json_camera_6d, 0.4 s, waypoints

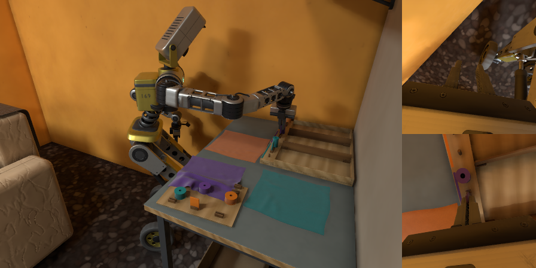R 399 -37 1216, 13 77 63, 88 20 -43, 3. L -178 56 1746, -8 83 56, 14 56 -82, 30. Base. Camera 1321, -1 -90 -44
{"right": {"position": [0.399, -0.037, 1.216], "rotation": [0.451, -0.613, 0.649, 0.882, 0.197, -0.427], "gripper": 0.003}, "left": {"position": [-0.178, 0.056, 1.746], "rotation": [0.987, -0.015, 0.161, 0.141, 0.561, -0.816], "gripper": 0.030}, "base": [0.000, 0.000, 0.000]}

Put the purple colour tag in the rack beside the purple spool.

{"right": {"position": [0.397, -0.030, 1.218], "rotation": [0.452, -0.613, 0.649, 0.882, 0.198, -0.427], "gripper": 0.003}, "left": {"position": [-0.178, 0.056, 1.746], "rotation": [0.987, -0.014, 0.161, 0.141, 0.561, -0.816], "gripper": 0.030}, "base": [0.000, 0.000, 0.000]}
